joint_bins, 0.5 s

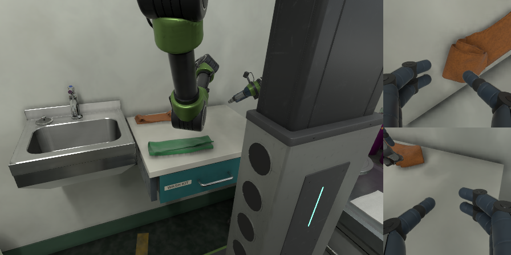R joints 28 -8 121 65 -110 44, 483 -234 949, 70 32 -64, 42 -91 0, 34, tips 0 -26 146, 12 25 147, -12 25 147. L joints -36 21 89 -47 -90 -106, 587 -28 912, 22 1 -98, 71 69 17, 44, tips 0 31 145, 12 -31 146, -12 -30 146. Torso joints 630. Base. Camera -397 396 1337, 81 -38 -46, -41 -91 4

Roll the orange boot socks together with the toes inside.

128 128 128 128 128 128 68 128 128 128 128 128 128 128 128 128 125 126 91 98 178 136 84 128 130 129 128 128 129 128 127 129 128 128 128 128
